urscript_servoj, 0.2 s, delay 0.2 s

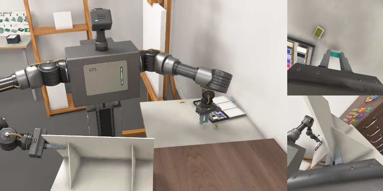R joints 83 82 -103 125 -11 31 -83, 419 -248 1064, 18 95 -26, 81 -30 -50, 3. L joints 91 33 120 124 63 -16 -54, 177 565 840, -1 1 -100, 16 -99 -1, 29. Torso joints 754. Base. Camera 1306 -180 1798, -82 26 -51, 30 95 0
servoj([1.4494, 1.4245, -1.7901, 2.1763, -0.1884, 0.5470, -1.4542]) # right
rq_move(248) # right
servoj([1.5877, 0.5690, 2.0876, 2.1706, 1.1026, -0.2735, -0.9362]) # left
rq_move(187) # left
set_torso([0.754])
set_base([0.000, 0.000, 0.0000])

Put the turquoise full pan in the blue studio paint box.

servoj([1.4409, 1.4260, -1.7933, 2.1725, -0.1686, 0.5564, -1.4575]) # right
rq_move(255) # right
servoj([1.5519, 0.8142, 1.9958, 2.1406, 1.1583, -0.2450, -1.2126]) # left
rq_move(199) # left
set_base([0.000, 0.000, 0.0001])
